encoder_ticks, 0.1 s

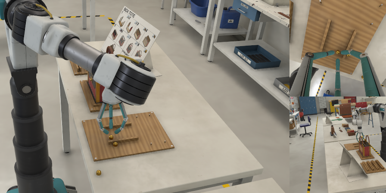R joints 78 64 -107 130 -114 72 -3, 291 -212 44, 0 0 -100, -29 -96 0, 27, tips 0 -20 200, 17 10 200, -17 10 199. Torso joints 477. Base. Camera -138 -1256 909, 41 75 -53, 90 -43 8
2931,2778,827,3525,754,2871,2017,27,0,-20,200,17,10,200,-17,10,199,477,0,0,2048

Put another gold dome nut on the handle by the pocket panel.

2913,2770,822,3511,737,2856,2019,27,0,-20,200,18,10,199,-17,10,199,477,0,0,2048
